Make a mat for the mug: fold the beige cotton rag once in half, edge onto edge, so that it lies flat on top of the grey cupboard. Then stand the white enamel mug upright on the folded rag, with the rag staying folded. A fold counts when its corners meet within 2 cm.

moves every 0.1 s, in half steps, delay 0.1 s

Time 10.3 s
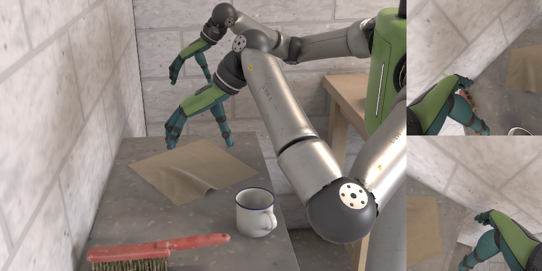C525 R485606580500600500401500515096t515488623i521606624m504606625r487607622l472604602e571596622 L494598457500600500599500486096t515512623i521394624m504394625r487393622l472396602e546592385

hold
Le502484491
Le508460480
Le511448475
Le511446477
Le512446479
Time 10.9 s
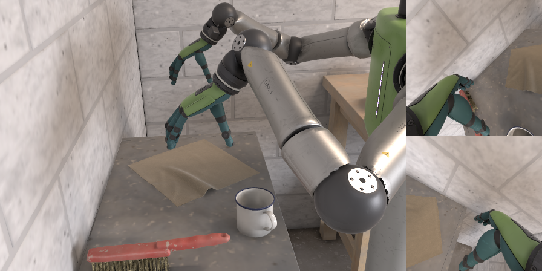C525 R485606580500600500401500515096t515488623i521606624m504606625r487607622l472604602e571596622 L494598458500600500599500486096t515512623i521394624m504394625r487393622l472396602e548582380

Le513448483
Le511452485
Le512454487
Le510454492
Le510454492
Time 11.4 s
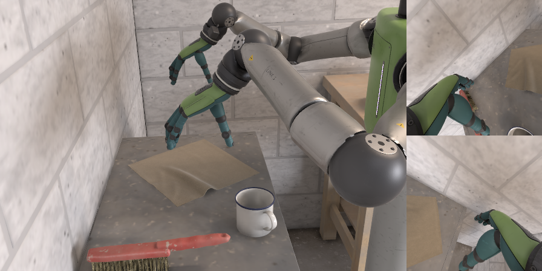C525 R485606580500600500401500515096t515488623i521606624m504606625r487607622l472604602e571596622 L494598458500600501599500486096t515512623i521394624m504394625r487393622l472396602e551569377

L500502500e511458494
Le509458496
L502500498e510458498
Le510458500
Le511456502
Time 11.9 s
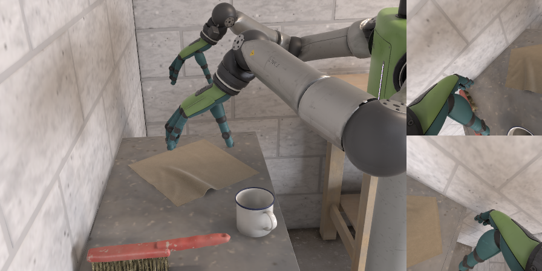C525 R485606580500600500401500515096t515488623i521606624m504606625r487607622l472604602e571596622 L494598457500600501599500486096t515512623i521394624m504394625r487393622l472396602e553559376

Le511446504
L500498500498500500500e507470503
hold
hold
hold
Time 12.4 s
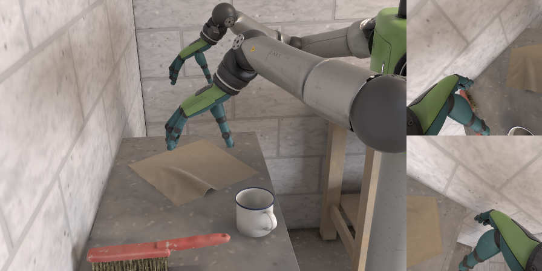C525 R485606580500600500401500515096t515488623i521606624m504606625r487607622l472604602e571596622 L494598458500600500599500486096t515512623i521394624m504394625r487393622l472396602e555552376

R494508489500494500500t500501500i500499500m500499500r500499500l500499500 L504508518500494500500t500499500i500501500m500501500r500501500l500501500
R487516478500486500500t500506501i500494501m500493500r500493500l500495503 L510520537500486500500t500494501i500506501m500507500r500507500l500505503
R481524469500480500500t500511501i500489501m500488500r500488500l500492504 L514530556500480500500t500489501i500511501m500512500r500512500l500508504
R477528460500474502500t500515501i500486501m500488500r500488500 L519536568500476502500t500485501i500514501m500512500r500512500e438482565
R474532455500472502500t500513500i500488500m500488500r500488500l501493503 L521540577500472502500t500487500i500512500m500512500r500512500l501507503e428480583
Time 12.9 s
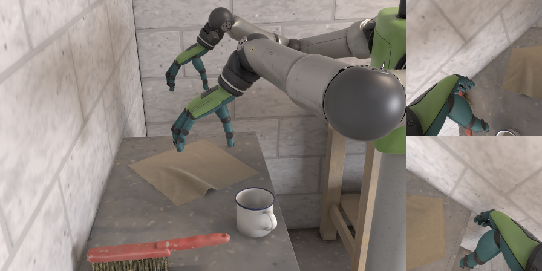C525 R481612572500600500400500497076t515501624i521592626m504594625r488594622l472596606e569599620 L498605471499600500600501503076t515499624i521408626m504406625r488406622l472404606e544549386

R472532455498472502500t500512500i500489500m500488500r500488500l501494503 L521542579500472502500t500488500i500511500m500512500r500512500l501506503e427488596
R471534453498470502500t500513500i500489500m500488500r500488500l500490503 L522544581500470500500t500487500i500511500m500512500r500512500l500510503e429496605
R472536455498468502500t500506500i500490500m500489500r500490500l500491502 L524544581500470500500t500494500i500510500m500511500r500511500l500509502e435502614
R474538455500468500500t500504500i500495500m500495500r500495500l500490500 L522546581500470502500t500496500i500505500m500505500r500505500l500511500
R474542456500470500500t500503500i500497500m500496500r500497500 L521548579498470502500t500497500i500503500m500504500r500503500
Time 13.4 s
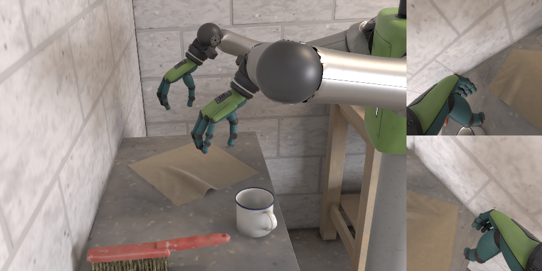C525 R474621561499600500404499471050t515513624i521578626m504579625r488579622l473582611e564602613 L503616491499600500596501528050t515487624i521422626m504421625r488421622l473418611e526549415

R477546462498470502500i500498500m500499500 L520552575500470502500i500502500m500501500
R481550469498470502500t501511499i500493499m500497499 L519556570500470502500t500489499i500507499m500503499e470534609
R487548476498474502500t500501500i500499500m500499500 L516560556500472500500t500499500i500501500m500501500e481536592
R491542486500478502500i500502500 L510556539500478500500i500498500l500499500
R496534491500484502500 L507546525500484502500m500499500
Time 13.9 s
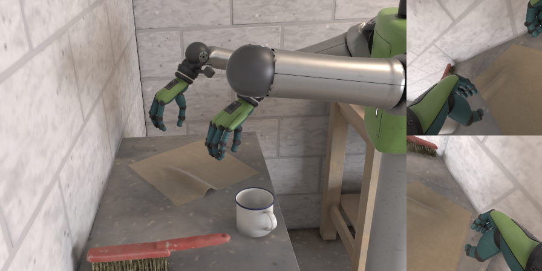C525 R469633553498600499415498447043t515518624i521576625m504577625r488578622l473580609e561607607 L508631508498600498585502552043t515482624i521424625m504423625r488422622l473421609e519559442

R497524495498490502500 L503532516500490502500
R497514497498494500500 L502518510500494500500
R498508498500496500500 L501508504
L500504502
hold
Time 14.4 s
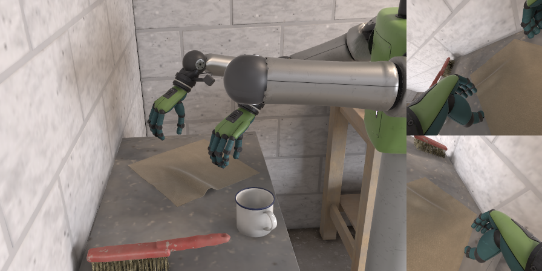C525 R469637552498600498418497442045t515517624i521577625m504577625r488578622l473580609e561608606 L508636510498600498582503557046t515483624i521423625m504423625r488422622l473420609e518563447

hold
hold
R500520500 L500520500500498500500
R500542500 L500540500
R498554500 L500554500
R498556500 L500556500e500528510
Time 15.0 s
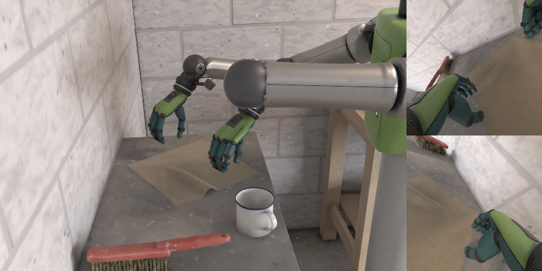C525 R469643552498600498418497442045t515517624i521577625m504577625r488578622l473580609e563611605 L508642510498600498582503558046t515483624i521423625m504423625r488422622l473420609e518568448

R500550500 L500548502e500522510
R500536500 L500536502e501518506
R500524500 L500524500
R500520500 L502522498
R500522500 L502522500
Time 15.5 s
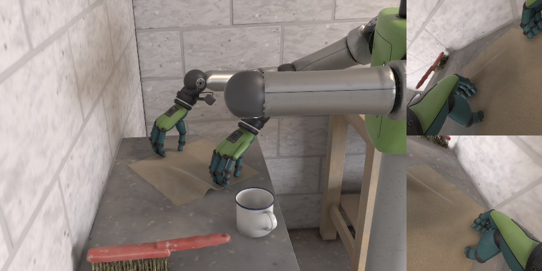C525 R468652552497600498418497443046t515516624i521577625m504577625r488578622l473580609e564614604 L508651511498600499582502558045t514483624i521423625m504423625r488422622l473420609e518571449

L507522503t501502501
L509522504498500500500t502502501
R500520502 L511518504t502504501
L509510502t503507501
L504498501t502509502i500501500m500500501
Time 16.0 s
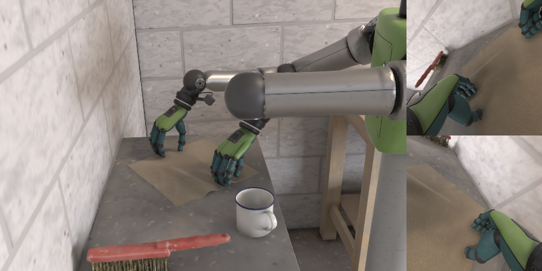C525 R468652552498600499418498443047t515515624i521577625m504577625r488578622l473580609e563614604 L510651512498600500581502558040t515478623i521422625m504423625r488422622l473420609e518572450

Rt501502501 L493488495t502510502
L481484488t500505501
L466488477t499499500
L459496472t499497499
Rt500502500 L464506475
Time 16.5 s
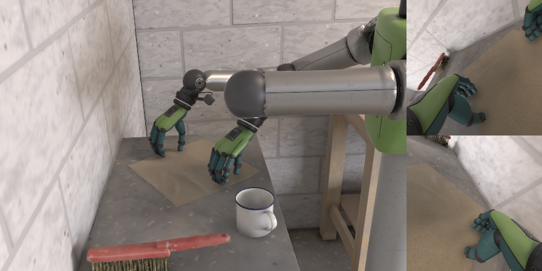C525 R468652552498600499418498443047t515515625i521577625m504577625r488578622l473580609e563614604 L504648507498600499582502558048t516486625i521423625m504422626r488422622l473420609e518570445

Rt500503500 L476516485e500498490
L489522494
R502522502 L496522499
R502526502 L500524500
R500530502 L500530498t501499501
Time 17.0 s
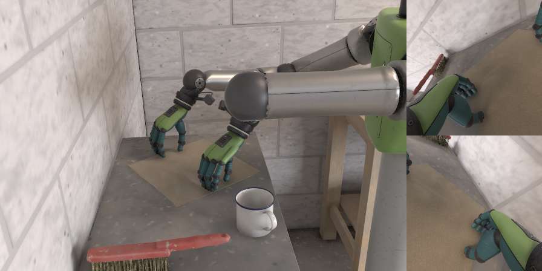C525 R468652552498600499418498443046t515516624i521577625m504577625r488578622l473580609e563614604 L501651506498600500582502558046t514484624i521423625m504423625r488422622l473420609e518570443

Rt501503500 L500532498
L502532498t502499501
R500530502 Lt503499501
hold
Rt501504500i500497500m500497500r500497500l500496500 L502530498t503497501i500503500m500503500r500503500l500504500
R500526502t500505500i500495500m500496500r500495500l500495500 L502526498t502495501i500504500m500504500r500505500l500505500
R500524502i500495500m500495500r500495500l500494500 L502524498t502493500i500505500m500505500r500505500l500506500
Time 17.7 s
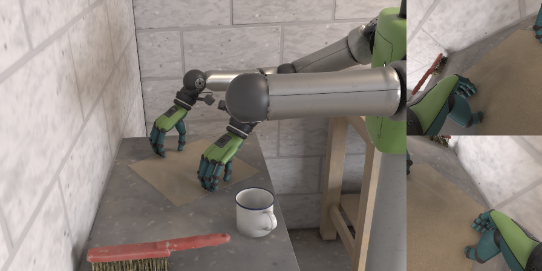C525 R468652552498600499418498443045t515516624i521576625m504575625r488577622l473578609e563614604 L501651506499600500582501558045t513484624i521424625m504424625r488423622l473422609e518570443

Ri500495500m500495500r500495500l500494500 L502522498t502496500i500505500m500505500r500505500l500506500
Rt500500501i500495500m500495500r500495500 Lt502495500i500505500m500504500r500505500
Rt501512499i500495499m500498499r500494500l500495500 Lm500504500
Rt502525495i500489497m500495498r500495500l500496500
Rt503535491i499485496m500493498r500496500l500496500
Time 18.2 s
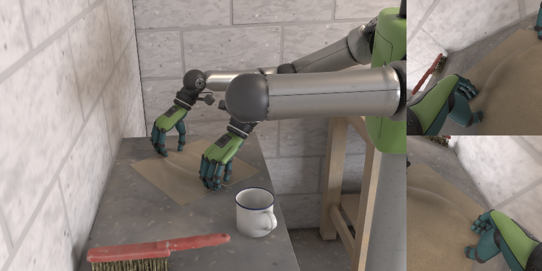C525 R468652552498600499418498443035t515518624i521568625m504569625r488568622l473570609e563614604 L501651506499600500582501558037t513483624i521431625m504431625r488431622l473429609e518570443

R500522500m500492498r500497500l500497500 Lt502495500
Rt501513496i500492498m500494499r500495500l500495500
Rt500498502i500498501m500497501r500493500l500494500 Lt502493499i500503499m500501500r500504500l500504500
Rt499493504i500500502m500499502r500494500l500494500 L499522496t503481497i500509498m500504499r500506500l500506500
Rt499491504i500501502r500495500l500495500 Lt504470492i500515496m500507498
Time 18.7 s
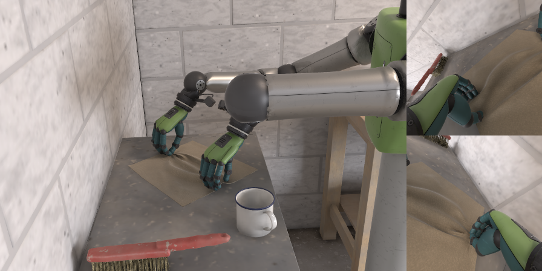C525 R468653552497600498418496443000t517545619i520556622m504559622r488561622l472563609e564615604 L501651506499600500582501558035t513482624i521433625m504432625r488433622l473431609e518570443

Rt499492503m500500502r500496500l500496500 Lt504468491i499514496m500507498
Rl500497500 Lt503478493i499510497m500507499r500504500l500503500
Rt499492503i501504502r500501500l500500501 Li500507499m500505501r500505500l500505500
Rt499492504m500501502r500504500l500504500 Lt501489496i500509498r500505500l500505500
Rt499495502m500502501r500500499l501500500 Lt502487495i500511497m500504500r500505500l500505500
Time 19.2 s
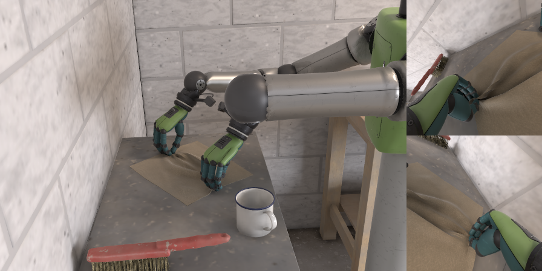C525 R468652552496600498418496443002t516540621i521556624m504558624r488558622l472559609e564615604 L500652505497600499581503558000t517458619i521444622m504444622r488441622l472439609e518571443

Rt500506499i500497499m500498500r500498500l500498500 Lt501486495i499511497m500504500r500504500l500504500
Rt501515494i499491497m500495498r500496500 Lt502485494i499512496r500504500l500504500
Rt502516493i499490496l500498500 Lt502484494i499513496m500504499r500503500l500504500
Rt502516492i499490496m500495498r500498500l500498500 Lt502483493i500514496m500504499r500503500
Rt503516493m500496499 Lr500503500l500503500
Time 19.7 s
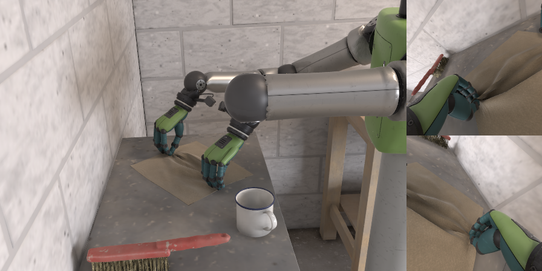C525 R468653552497600498418496443000t515546620i520554623m504555623r488555622l472557609e564615604 L500651505496600499581503558000t516458620i520444624m504447623r488446622l472445609e518570444

Ri500489496r500499500 Lt502481492i499515495m501504499r500503500
R501516504t503516492m500496499r500499500l500499500 Li498516494m501504499l500502500
R500508502t503517492i500488496m500495499r500498500l500498500 L502510502t502480491m500504499r500502500l500502500
R502498502 L504500499t502479490i499517493m500505498r500502500l500502500
R502484500t503516492i498487495m501495498r500498500l500498500 L503488497m500505498r500502500l500502500
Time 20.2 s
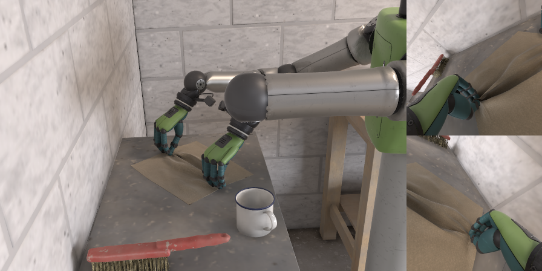C525 R468652552497600498418496443000t515549619i522554624m504553623r488553622l472555609e564614604 L500651506497600499582503558000t516458621i520445625m504449623r488450622l472448609e518570443

R502472500t503516492i498486494m501495498r500498500l500498500 L502474500t503478490i501518493
R500472500i498485494 L500472500
R500482500 L500482500m501506498r500501500l501501500
R500488500t503516492r500499500 L500490500t501479490r500502500l501502500
R500492500m500495498l500499500 L500492500i491515494m500507498
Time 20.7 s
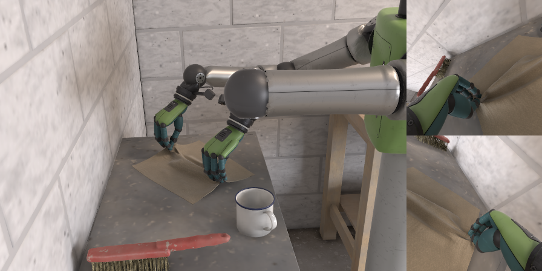C525 R468647552498600498418497443000t515549620i523554625m504552624r488551622l472552609e563612605 L501646505498600499582502558000t517455621i529448625m504449624r488452622l472450609e518568442

Ri497485494 Lm500507497l500501500
Rt503517491m500494498r500499500 Lt502480490i492517493m500508497
Lt503479490i497521491
Rt504518491i499483493r500499500l500499500 Li500523491
Rm501494497r500499500 Lm502508496
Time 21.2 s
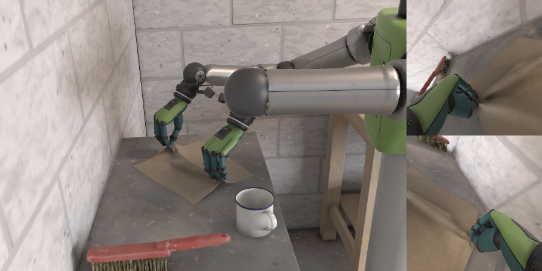C525 R468646552498600498418497443000t515549620i521554625m504551624r488549622l472552609e563612605 L501645505498600499582502558000t516455621i521443627m503450625r488453622l473451609e518567442

Rt504519490 Lt502478489m502508496
Rr500499500l501499500 Li499524490
Rr500499500
hold
Rr500503500l500503500
Rt503517491
Rt502507496i496492496m500501499r500508500l500505500
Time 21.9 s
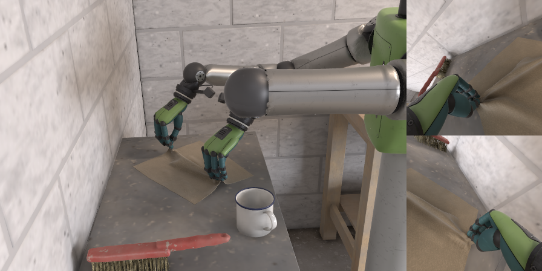C525 R468646552498600498418497443000t515551620i524552625m504550624r488549622l473551609e563612605 L501645505498600499582502558000t517456622i521444627m505450625r488453622l473451609e518567442

Rt500486503i497509501m500509501r499516501l499512501
Rt499471504i499518501m499521502r500519501l498519500
Rt499471504i500517501m500519502r500512499l500513500
Ri500513500m500514501r501509499l501507499
Rt500492500i499506500r500505499l501506499
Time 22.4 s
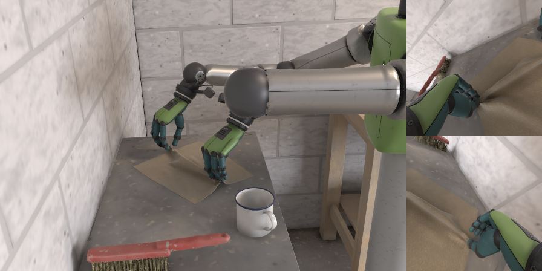C525 R468646552498600498418497443032t514523624i522571626m504570625r487569621l472570610e563612605 L501645505498600499582502558000t517456622i521444627m505450625r488453622l473451609e518567442

hold
Rt501500501i499500500
hold
hold
R498504492
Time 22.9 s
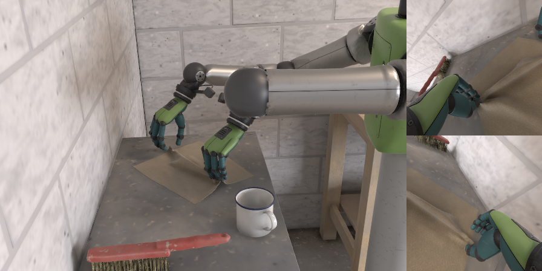C525 R468646552498600498418497443036t515521625i521572626m504573625r487573621l472575609e563612605 L501645505498600499582502558000t517456622i521444627m505450625r488453622l473451609e518567442

R499510486
R499518488
R499524496
R500526500
R500524502
